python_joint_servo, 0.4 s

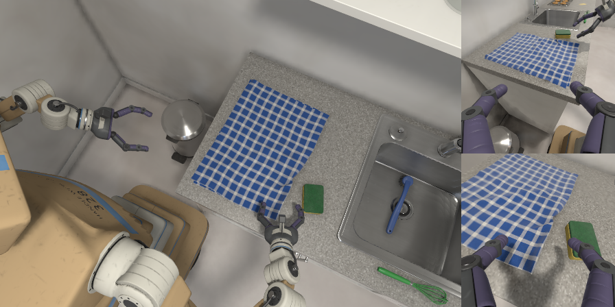R joints -36 39 50 115 -62 -7 133, 319 -487 1004, 75 21 -63, 35 -93 10, 88, tips 0 -53 146, 0 52 147. L joints 32 23 -43 130 -59 -39 163, 335 -28 1100, 37 -80 -47, -91 -42 0, 92, tips 0 55 146, 0 -54 147. Torso joints 626. Camera 141 -389 1956, 27 12 -96, 43 -90 1
right.servo_j([-0.636, 0.678, 0.875, 2.006, -1.087, -0.120, 2.318])
right.gripper.move(0.088)
right.move_thumb(0.000, -0.053, 0.146)
right.move_index(0.000, 0.052, 0.147)
left.servo_j([0.554, 0.405, -0.743, 2.266, -1.034, -0.679, 2.836])
left.gripper.move(0.092)
left.move_thumb(0.000, 0.055, 0.146)
left.move_index(0.000, -0.054, 0.147)
torso.move(0.626)

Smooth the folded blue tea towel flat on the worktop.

right.servo_j([-0.700, 0.714, 0.858, 2.031, -1.099, -0.022, 2.392])
right.move_index(0.000, 0.053, 0.146)
left.servo_j([0.556, 0.405, -0.743, 2.267, -1.036, -0.680, 2.839])
left.move_index(0.000, -0.055, 0.147)
